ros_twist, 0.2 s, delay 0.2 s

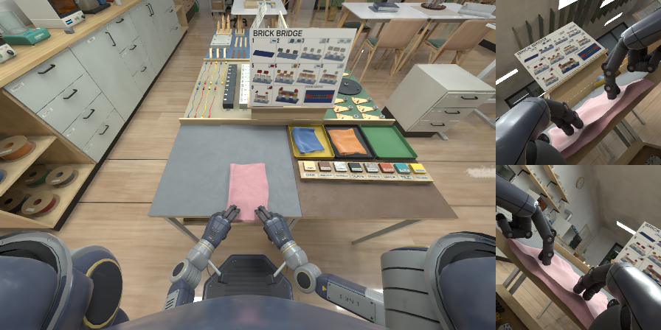R 307 -57 -17, 60 33 -72, 64 35 69, 70, tips 15 4 125, 24 90 125, 7 90 125, -10 40 66, -21 39 60. L 310 62 -16, 60 -32 -73, -64 35 -68, 71, tips 15 -4 125, 24 -90 126, 6 -90 126, -10 -40 66, -22 -39 59. Base. Head 0 54. Camera 102 -1 644, 58 0 -81, 0 -100 0

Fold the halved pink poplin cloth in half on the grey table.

right_twist: {linear: {x: 0.003, y: -0.001, z: 0.000}, angular: {x: 0.00, y: 0.00, z: 0.00}}
right_gripper: {position: 0.068}
right_thumb: {thumb_x: 0.000, thumb_y: 0.000, thumb_z: 0.000}
right_index: {index_x: 0.000, index_y: 0.000, index_z: 0.000}
right_middle: {middle_x: -0.002, middle_y: -0.006, middle_z: 0.002}
right_ring: {ring_x: 0.000, ring_y: 0.000, ring_z: 0.000}
right_little: {little_x: 0.000, little_y: 0.000, little_z: 0.000}
left_twist: {linear: {x: 0.003, y: 0.002, z: -0.002}, angular: {x: 0.00, y: 0.00, z: 0.00}}
left_gripper: {position: 0.069}
left_thumb: {thumb_x: 0.000, thumb_y: 0.000, thumb_z: 0.000}
left_index: {index_x: 0.000, index_y: 0.000, index_z: 0.000}
left_middle: {middle_x: 0.000, middle_y: 0.000, middle_z: 0.000}
left_ring: {ring_x: 0.000, ring_y: 0.000, ring_z: 0.000}
left_little: {little_x: 0.000, little_y: 0.000, little_z: 0.000}
cmd_vel: {linear: {x: 0.000, y: 0.000}, angular: {z: 0.00}}
head: {pan: 0.00, tilt: 0.00}
